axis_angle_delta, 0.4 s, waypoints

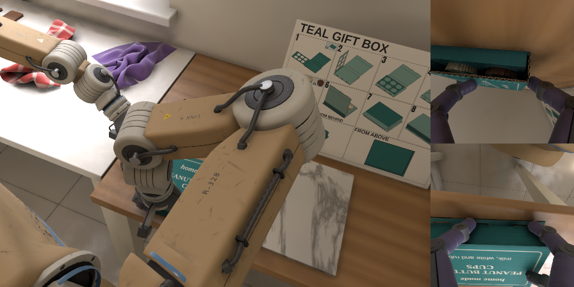R 315 -99 19, 20 5 -98, -25 97 0, 73, tips 0 -45 146, 0 44 146. L 415 -27 40, 1 -81 -58, 98 13 -18, 66, tips 0 40 141, 0 -42 140. Base. Camera 17 -355 710, 58 30 -76, 53 -85 6

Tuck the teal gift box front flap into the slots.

right position: -0.1 -0.1 0.0; gripper: 7.3; thumb: 0.0 0.0 0.0; index: 0.0 0.0 0.0
left position: 0.3 0.0 -0.2; rotation: -0.14 0.99 0.00 4.4; gripper: 5.2; thumb: 0.0 -0.1 -0.1; index: 0.0 1.2 0.0
base: 0.0 0.0 0.0
